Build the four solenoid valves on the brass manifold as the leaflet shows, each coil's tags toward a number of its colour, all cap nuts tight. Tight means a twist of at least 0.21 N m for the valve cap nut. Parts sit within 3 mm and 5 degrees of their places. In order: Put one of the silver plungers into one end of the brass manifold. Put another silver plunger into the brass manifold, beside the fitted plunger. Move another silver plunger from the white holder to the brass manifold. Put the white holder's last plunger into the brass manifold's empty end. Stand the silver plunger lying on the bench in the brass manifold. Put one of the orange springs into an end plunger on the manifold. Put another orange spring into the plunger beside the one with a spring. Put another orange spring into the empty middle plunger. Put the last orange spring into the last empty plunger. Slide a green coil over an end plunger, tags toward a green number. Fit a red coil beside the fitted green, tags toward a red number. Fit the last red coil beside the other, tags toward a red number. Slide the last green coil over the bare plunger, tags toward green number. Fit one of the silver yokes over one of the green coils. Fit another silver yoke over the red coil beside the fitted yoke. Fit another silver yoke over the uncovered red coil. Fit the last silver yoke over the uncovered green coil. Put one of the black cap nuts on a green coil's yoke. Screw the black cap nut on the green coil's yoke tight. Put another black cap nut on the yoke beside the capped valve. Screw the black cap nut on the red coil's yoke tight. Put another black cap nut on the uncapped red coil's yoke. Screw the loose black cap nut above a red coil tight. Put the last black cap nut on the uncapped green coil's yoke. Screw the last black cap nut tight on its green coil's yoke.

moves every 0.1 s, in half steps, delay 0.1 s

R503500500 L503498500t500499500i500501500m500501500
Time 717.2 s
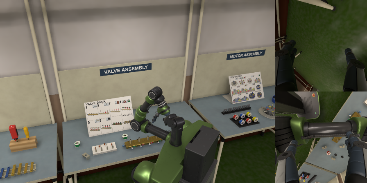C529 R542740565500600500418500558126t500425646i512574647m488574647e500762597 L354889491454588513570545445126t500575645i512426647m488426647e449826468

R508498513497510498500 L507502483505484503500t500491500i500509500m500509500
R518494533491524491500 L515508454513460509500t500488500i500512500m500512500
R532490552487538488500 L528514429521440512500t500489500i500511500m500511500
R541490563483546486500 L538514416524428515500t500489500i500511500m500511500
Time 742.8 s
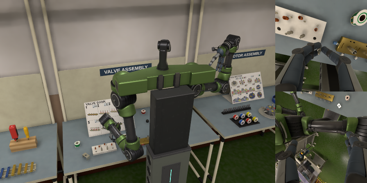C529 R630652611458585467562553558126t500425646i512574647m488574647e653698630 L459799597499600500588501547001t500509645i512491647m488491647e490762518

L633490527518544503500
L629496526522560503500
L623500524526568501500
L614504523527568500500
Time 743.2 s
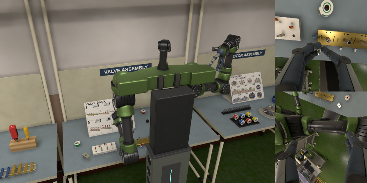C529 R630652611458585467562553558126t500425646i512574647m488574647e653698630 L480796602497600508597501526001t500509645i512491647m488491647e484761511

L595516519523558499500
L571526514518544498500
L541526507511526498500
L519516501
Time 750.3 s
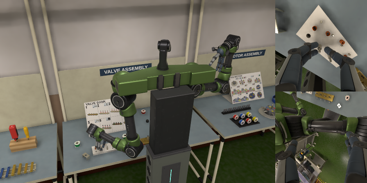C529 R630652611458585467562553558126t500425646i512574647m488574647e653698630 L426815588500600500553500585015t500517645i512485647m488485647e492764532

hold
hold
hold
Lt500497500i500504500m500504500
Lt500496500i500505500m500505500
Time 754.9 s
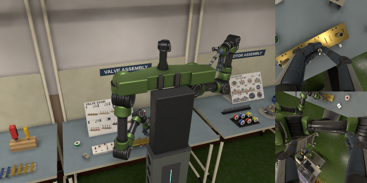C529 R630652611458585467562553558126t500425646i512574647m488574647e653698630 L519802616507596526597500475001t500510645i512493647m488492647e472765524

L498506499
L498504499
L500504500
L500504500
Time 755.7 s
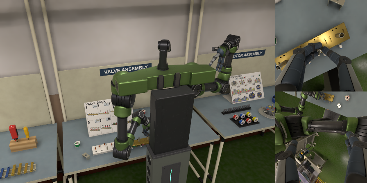C529 R630652611458585467562553558126t500425646i512574647m488574647e653698630 L520804616507596527597500475000t500510645i512494646m488493647e472764524

L499504502482500504500
L503506507473500507500
L503508510470500508500
L503508510473500507500
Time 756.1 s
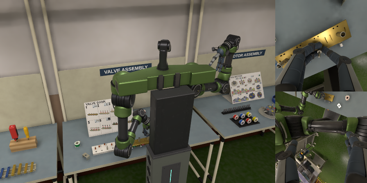C529 R630652611458585467562553558126t500425646i512574647m488574647e653698630 L520805616504599516597500475000t500510645i512494646m488493647e474765529

L500508507479500505500
L500506503488500503500
L500504500494500501500
hold
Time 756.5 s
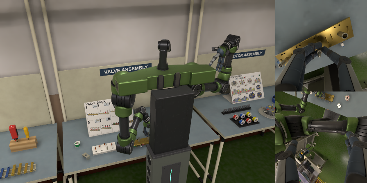C529 R630652611458585467562553558126t500425646i512574647m488574647e653698630 L520806617501600504597500475000t500509645i512494646m488493646e477766539

hold
hold
L498500499
hold
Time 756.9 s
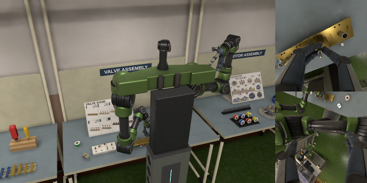C529 R630652611458585467562553558126t500425646i512574647m488574647e653698630 L520806617501600503597500475000t500509645i512494646m488493646e477766539

hold
hold
L500498497
hold
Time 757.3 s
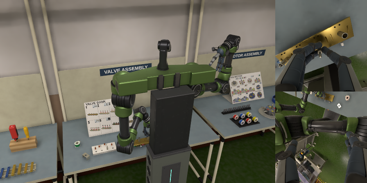C529 R630652611458585467562553558126t500425646i512574647m488574647e653698630 L520806617501600503597500475000t500509645i512494646m488493647e477766539

hold
L498500499
hold
L498500499500500500500t500499500i500499500
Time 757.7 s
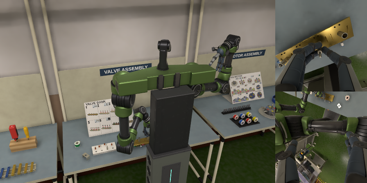C529 R630652611458585467562553558126t500425646i512574647m488574647e653698630 L520806617501600504597500475000t500509645i512494646m488493647e477766538

Lt500501500i500497500m500499500
Lt500503500i500495500m500496500
Lt500504500i500494500m500495500
Li500494500m500495500
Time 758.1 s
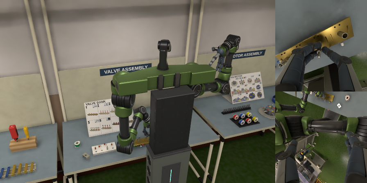C529 R630652611458585467562553558126t500425646i512574647m488574647e653698630 L520806617501600503597500475003t500511645i512492646m488491646e477766539

Li500495501
Lm500497500
Li500499500m500499500
Li500501500
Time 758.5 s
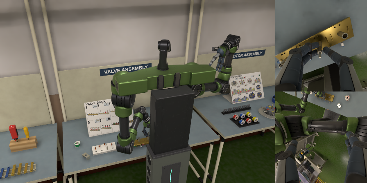C529 R630652611458585467562553558126t500425646i512574647m488574647e653698630 L520806617501600503597500475010t500513645i512486647m488487646e477766539

Lm500501500
hold
Li500501500
Lm500501500
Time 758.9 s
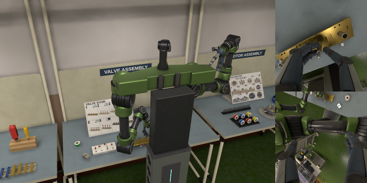C529 R630652611458585467562553558126t500425646i512574647m488574647e653698630 L520806617501600503597500475009t500514645i512487647m488487646e477766539

hold
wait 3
L497498500497500500500
L497496505493500503500
L495496504
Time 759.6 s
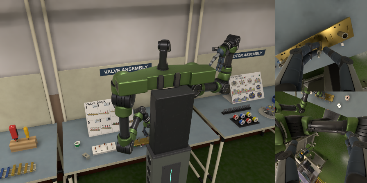C529 R630652611458585467562553558126t500425646i512574647m488574647e653698630 L520806617501600503597500475009t500514645i512488647m488487647e477766539

L496498499
L497500493
L500500490
L503498492
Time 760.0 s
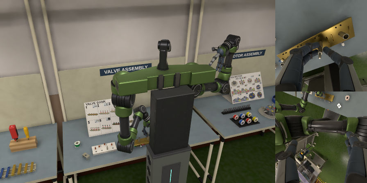C529 R630652611458585467562553558126t500425646i512574647m488574647e653698630 L519806618500600500597500475009t500514645i512488647m488488647e477766541

L502498497
L502498501
L500500503
L498500503
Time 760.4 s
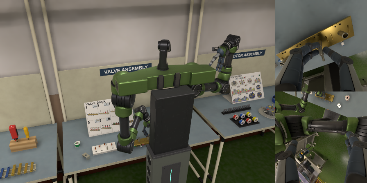C529 R630652611458585467562553558126t500425646i512574647m488574647e653698630 L520806617500600500597500475009t500514645i512488647m488488647e477766541

L496498502
L497498498
hold
L499500494
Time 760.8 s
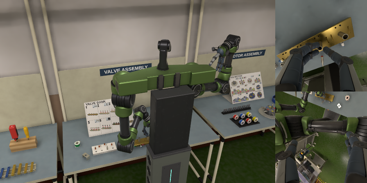C529 R630652611458585467562553558126t500425646i512574647m488574647e653698630 L520806618500600500597500475009t500514645i512488647m488488646e478766541

hold
hold
hold
hold
